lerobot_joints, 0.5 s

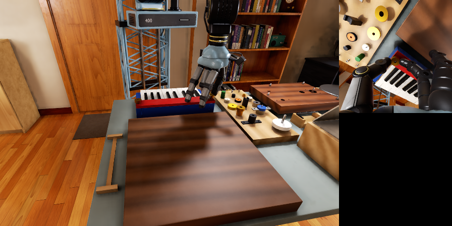R joints -18 45 -18 117 36 23 42, 627 28 56, 0 1 -100, 33 -94 -1, 20, tips 0 -23 176, 30 95 176, 0 20 178, -30 99 175. Torso joints 580. Camera 1136 -388 337, -78 37 -51, 42 91 1
{"j1.pos": -17.6, "j2.pos": 45.5, "j3.pos": -18.0, "j4.pos": 117.1, "j5.pos": 35.8, "j6.pos": 22.9, "j7.pos": 42.0, "grip.pos": 13, "thumb_x.pos": 0.0, "thumb_y.pos": -23.2, "thumb_z.pos": 175.6, "index_x.pos": 30.3, "index_y.pos": 94.9, "index_z.pos": 175.9, "middle_x.pos": 0.0, "middle_y.pos": 20.0, "middle_z.pos": 177.6, "ring_x.pos": -30.3, "ring_y.pos": 99.5, "ring_z.pos": 174.8, "t1.pos": 580.1}

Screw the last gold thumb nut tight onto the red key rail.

{"j1.pos": -28.8, "j2.pos": 49.5, "j3.pos": -32.1, "j4.pos": 116.9, "j5.pos": 54.6, "j6.pos": 29.9, "j7.pos": 86.5, "grip.pos": 4, "thumb_x.pos": 0.0, "thumb_y.pos": -10.0, "thumb_z.pos": 171.1, "index_x.pos": 30.3, "index_y.pos": 94.5, "index_z.pos": 176.0, "middle_x.pos": 0.0, "middle_y.pos": 0.5, "middle_z.pos": 169.9, "ring_x.pos": -30.3, "ring_y.pos": 99.2, "ring_z.pos": 175.0, "t1.pos": 580.2}
